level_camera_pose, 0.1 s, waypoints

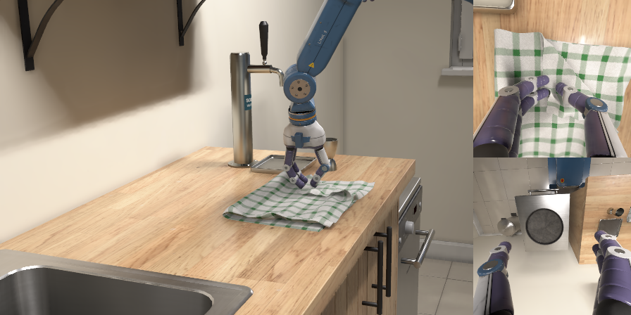R 375 6 1960, 0 100 0, -41 0 -91, 126, tips 0 -75 146, 12 74 147, -12 74 147. L 147 406 1441, 9 97 21, 91 1 -41, 9, tips 0 14 145, 12 -13 147, -12 -13 147. Camera 1340, -1 23 97, 100 4 0
R594502740500600500459500409126t500500500i500500500m500500500 L537601610509597521591501459009t500500500i500500500m500500500

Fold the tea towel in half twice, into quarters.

R594501740500600500459500409126 L537601610509597521591501459000t500495500i500505500m500505500
